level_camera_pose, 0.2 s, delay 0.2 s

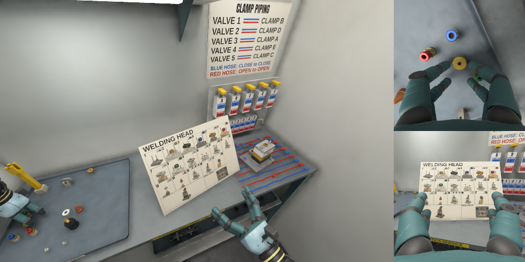R 114 456 205, -51 -7 86, 86 0 51, 112, tips 19 -66 131, 19 66 131, -19 66 131, -19 -66 131. L -636 588 213, 0 100 0, -97 0 25, 31, tips 19 23 131, 19 -24 131, -19 -24 131, -19 23 131. Base. Camera 1467, 0 62 78, 100 0 0
R528614301449493586586500551112t500500500i500500500m500500500r500500500 L341647303500600500403500525031t500500500i500500500m500500500r500500500 B500500500

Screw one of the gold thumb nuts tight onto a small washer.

L341649303500600500403500525030m500500501
